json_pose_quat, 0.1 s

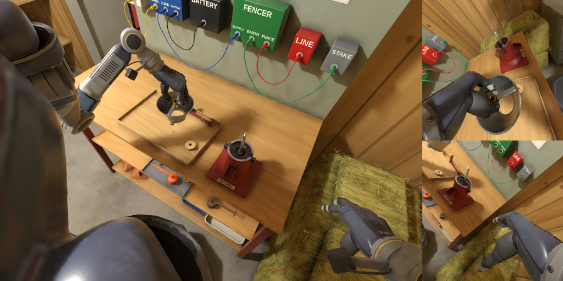R 411 -330 264, 0 0 -100, 77 64 0, 96, tips 15 -12 123, 21 106 124, 4 106 125, -13 107 122, -28 104 102. L 388 264 198, 0 0 -100, -66 75 0, 13, tips 15 -30 124, 24 -57 125, 7 -59 125, -10 -43 56, -22 -42 51. Base. Camera 128 -234 732, 39 44 -81, 79 -62 5
{"right": {"position": [0.411, -0.330, 0.264], "rotation": [0.001, -0.424, -0.906, 0.000], "gripper": 0.096, "thumb": [0.015, -0.012, 0.123], "index": [0.021, 0.106, 0.124], "middle": [0.004, 0.106, 0.125], "ring": [-0.013, 0.107, 0.122], "little": [-0.028, 0.104, 0.102]}, "left": {"position": [0.388, 0.264, 0.198], "rotation": [0.000, -0.352, 0.936, 0.002], "gripper": 0.013, "thumb": [0.015, -0.030, 0.124], "index": [0.024, -0.057, 0.125], "middle": [0.007, -0.059, 0.125], "ring": [-0.010, -0.043, 0.056], "little": [-0.022, -0.042, 0.051]}, "base": [0.000, 0.000, 0.000]}

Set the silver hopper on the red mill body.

{"right": {"position": [0.410, -0.330, 0.264], "rotation": [0.001, -0.424, -0.906, -0.001]}, "left": {"position": [0.400, 0.229, 0.219], "rotation": [0.000, -0.432, 0.902, 0.003], "gripper": 0.000, "thumb": [0.017, -0.049, 0.118], "index": [0.022, -0.048, 0.122], "middle": [0.006, -0.050, 0.121], "ring": [-0.011, -0.043, 0.056], "little": [-0.022, -0.041, 0.052]}}
